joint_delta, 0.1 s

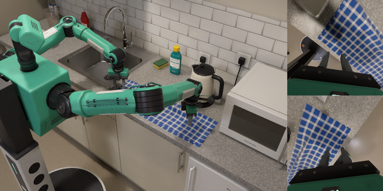R joints -22 117 -1 96 -67 64 -124, 498 -598 111, 0 -1 -100, -76 -65 0, 38. L joints 101 1 -101 93 -80 79 -59, 481 -131 110, -1 1 -100, 51 -86 -1, 38. Torso joints 668. Camera -448 -1101 1139, 59 50 -64, 64 -77 -1

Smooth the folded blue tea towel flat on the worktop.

R478516506516506477584500 L493479493474499489594500
